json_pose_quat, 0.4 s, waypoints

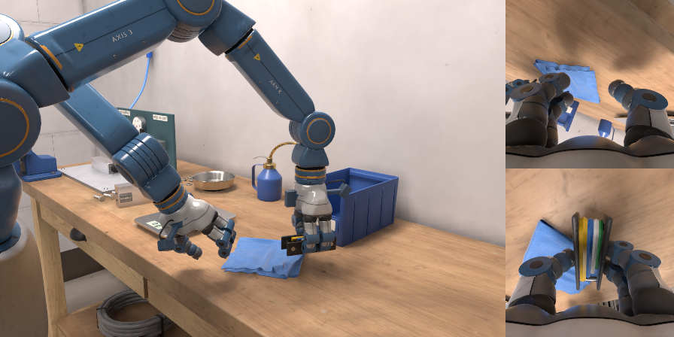R 298 -620 63, 0 0 -100, -95 -32 0, 30, tips 0 -27 115, 15 25 117, -15 26 118. L 261 -426 59, 30 -46 -84, 33 87 -36, 47, tips 0 36 116, 15 -33 117, -15 -34 117. Camera -481 -541 385, 97 4 -23, 4 -100 0
{"right": {"position": [0.298, -0.620, 0.063], "rotation": [0.002, 0.811, -0.584, 0.000], "gripper": 0.030, "thumb": [0.000, -0.027, 0.115], "index": [0.015, 0.025, 0.117], "middle": [-0.015, 0.026, 0.118]}, "left": {"position": [0.261, -0.426, 0.059], "rotation": [0.189, 0.131, 0.949, -0.214], "gripper": 0.047, "thumb": [0.000, 0.036, 0.116], "index": [0.015, -0.033, 0.117], "middle": [-0.015, -0.034, 0.117]}}

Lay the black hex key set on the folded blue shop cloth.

{"right": {"position": [0.324, -0.582, 0.063], "rotation": [0.002, 0.717, -0.697, 0.000], "gripper": 0.015, "thumb": [0.000, -0.012, 0.107], "index": [0.015, 0.012, 0.111], "middle": [-0.015, 0.012, 0.111]}, "left": {"position": [0.260, -0.426, 0.059], "gripper": 0.046, "thumb": [0.000, 0.035, 0.116], "middle": [-0.015, -0.033, 0.118]}}
